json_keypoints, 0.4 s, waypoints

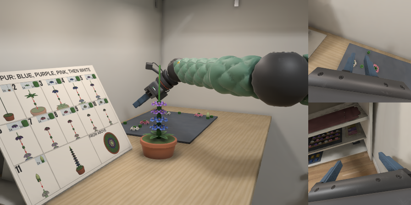R 454 -242 565, 84 0 -54, 0 -100 0, 110. L 1077 208 870, 75 15 -65, 20 -98 0, 28. Base. Camera 492 1173 1082, 46 -87 -18, -88 -47 1
{"right": {"points": [353.5, -241.7, 630.2, 454.4, -176.9, 564.9, 454.2, -306.9, 565.2]}, "left": {"points": [987.7, 190.0, 947.8, 1081.8, 184.9, 869.9, 1072.4, 231.7, 870.1]}, "base": [0.0, 0.0, 0.000]}

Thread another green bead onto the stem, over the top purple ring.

{"right": {"points": [353.7, -242.0, 629.8, 454.5, -177.2, 564.6, 454.5, -307.2, 564.9]}, "left": {"points": [1067.1, 157.0, 907.0, 1161.6, 147.1, 830.0, 1154.6, 194.3, 830.1]}, "base": [0.1, 0.0, 0.000]}
